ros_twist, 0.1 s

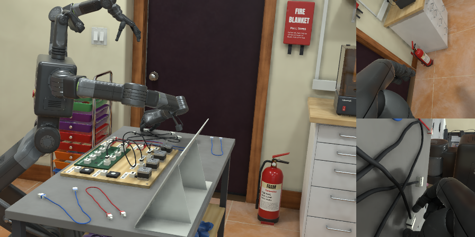R 431 -137 873, -9 72 -68, -99 -12 0, 17, tips 15 24 125, 15 69 125, 6 43 74, -10 40 66, -21 39 59. L 406 267 1261, 0 0 -100, -100 0 0, 96, tips 15 12 123, 21 -106 124, 4 -106 125, -13 -107 122, -28 -104 102. Base. Camera -85 -2265 1498, 29 92 -25, 96 -29 5

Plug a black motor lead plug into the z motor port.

right_twist: {linear: {x: 0.000, y: 0.000, z: 0.000}, angular: {x: 0.00, y: 0.00, z: 0.00}}
right_gripper: {position: 0.011}
right_thumb: {thumb_x: -0.004, thumb_y: 0.030, thumb_z: 0.000}
right_index: {index_x: 0.000, index_y: -0.023, index_z: 0.000}
right_middle: {middle_x: 0.000, middle_y: 0.000, middle_z: 0.000}
right_ring: {ring_x: 0.000, ring_y: 0.000, ring_z: 0.000}
right_little: {little_x: 0.000, little_y: 0.000, little_z: 0.000}
left_twist: {linear: {x: 0.000, y: 0.000, z: 0.000}, angular: {x: 0.00, y: 0.00, z: 0.00}}
left_gripper: {position: 0.096}
left_thumb: {thumb_x: 0.000, thumb_y: 0.000, thumb_z: 0.000}
left_index: {index_x: 0.000, index_y: 0.000, index_z: 0.000}
left_middle: {middle_x: 0.000, middle_y: 0.000, middle_z: 0.000}
left_ring: {ring_x: 0.000, ring_y: 0.000, ring_z: 0.000}
left_little: {little_x: 0.000, little_y: 0.000, little_z: 0.000}
cmd_vel: {linear: {x: 0.000, y: 0.000}, angular: {z: 0.00}}
